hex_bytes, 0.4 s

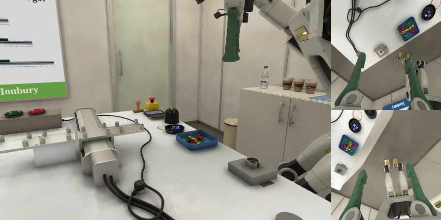R 322 -31 1040, 0 100 0, 36 0 93, 124. L 183 2 618, 0 100 0, 36 0 93, 124. Camera 330, 0 24 97, 100 1 0

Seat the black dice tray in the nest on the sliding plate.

80080080080080080000085D85885A7FB83F83818C
